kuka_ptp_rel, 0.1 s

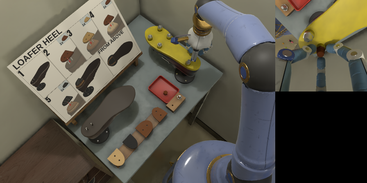R joints 34 24 -3 100 1 56 29, 428 -273 162, -1 -1 -100, 41 -91 0, 23, tips 0 -19 147, 18 10 147, -17 10 147. Torso joints 512. Base. Camera 206 227 1008, 30 -26 -92, -74 -68 -5

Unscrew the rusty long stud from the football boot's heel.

PTP_REL {A1 -1.90, A2 -0.10, A3 -2.45, A4 0.26, A5 1.21, A6 -0.23, A7 10.42}
GRIP(23.5)
